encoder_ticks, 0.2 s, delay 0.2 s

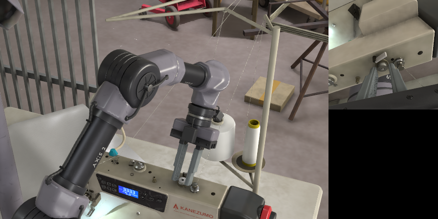R joints -27 40 82 -40 108 137, 398 161 244, -42 -32 -85, 60 -80 0, 26. Torso joints 126. Camera -38 -756 1182, 32 75 -58, 92 -39 0
1741,2506,2985,1597,3274,3606,26,126

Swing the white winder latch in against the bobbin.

1730,2530,2897,1572,3335,3581,26,126
